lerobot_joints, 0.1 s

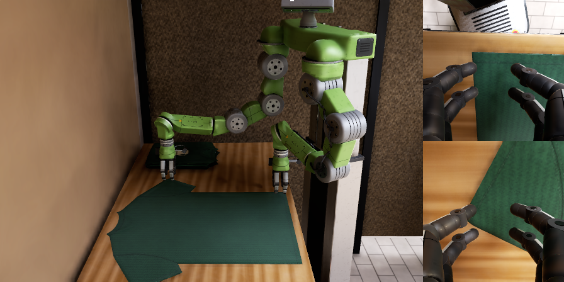R joints 11 1 51 46 138 122 56, 538 -286 850, 0 0 -100, 33 94 0, 42, tips 18 -29 147, 18 29 147, -18 29 147, -18 -29 147. L joints -81 -52 55 99 46 -128 18, 116 -18 843, 0 0 -100, 33 94 0, 42, tips 18 29 147, 18 -29 147, -18 -29 147, -18 29 147. Torso joints 747. Base. Camera 864 1490 1731, -27 -89 -37, -95 30 -3
{"right_j1.pos": 10.9, "right_j2.pos": 1.2, "right_j3.pos": 51.4, "right_j4.pos": 46.0, "right_j5.pos": 137.7, "right_j6.pos": 122.5, "right_j7.pos": 56.0, "right_grip.pos": 33, "right_thumb_x.pos": 18.4, "right_thumb_y.pos": -28.7, "right_thumb_z.pos": 146.5, "right_index_x.pos": 18.4, "right_index_y.pos": 29.2, "right_index_z.pos": 146.5, "right_middle_x.pos": -18.4, "right_middle_y.pos": 29.2, "right_middle_z.pos": 146.5, "right_ring_x.pos": -18.4, "right_ring_y.pos": -29.2, "right_ring_z.pos": 146.5, "left_j1.pos": -81.0, "left_j2.pos": -52.3, "left_j3.pos": 55.4, "left_j4.pos": 99.3, "left_j5.pos": 45.7, "left_j6.pos": -128.5, "left_j7.pos": 17.6, "left_grip.pos": 33, "left_thumb_x.pos": 18.4, "left_thumb_y.pos": 29.1, "left_thumb_z.pos": 146.8, "left_index_x.pos": 18.4, "left_index_y.pos": -28.9, "left_index_z.pos": 146.7, "left_middle_x.pos": -18.4, "left_middle_y.pos": -28.9, "left_middle_z.pos": 146.7, "left_ring_x.pos": -18.4, "left_ring_y.pos": 28.9, "left_ring_z.pos": 146.7, "t1.pos": 746.9, "forward.pos": 0.0, "left.pos": 0.0, "turn_left.pos": 0.0}

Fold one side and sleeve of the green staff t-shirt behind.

{"right_j1.pos": 10.9, "right_j2.pos": 1.0, "right_j3.pos": 52.5, "right_j4.pos": 46.2, "right_j5.pos": 136.7, "right_j6.pos": 124.1, "right_j7.pos": 55.0, "right_grip.pos": 33, "right_thumb_x.pos": 18.4, "right_thumb_y.pos": -28.7, "right_thumb_z.pos": 146.6, "right_index_x.pos": 18.4, "right_index_y.pos": 29.3, "right_index_z.pos": 146.4, "right_middle_x.pos": -18.4, "right_middle_y.pos": 29.3, "right_middle_z.pos": 146.4, "right_ring_x.pos": -18.4, "right_ring_y.pos": -29.3, "right_ring_z.pos": 146.4, "left_j1.pos": -80.8, "left_j2.pos": -52.5, "left_j3.pos": 56.3, "left_j4.pos": 100.0, "left_j5.pos": 47.2, "left_j6.pos": -130.7, "left_j7.pos": 18.8, "left_grip.pos": 33, "left_thumb_x.pos": 18.4, "left_thumb_y.pos": 28.9, "left_thumb_z.pos": 146.8, "left_index_x.pos": 18.4, "left_index_y.pos": -29.2, "left_index_z.pos": 146.8, "left_middle_x.pos": -18.4, "left_middle_y.pos": -29.2, "left_middle_z.pos": 146.8, "left_ring_x.pos": -18.4, "left_ring_y.pos": 29.2, "left_ring_z.pos": 146.7, "t1.pos": 725.6, "forward.pos": 0.1, "left.pos": 0.0, "turn_left.pos": 0.0}
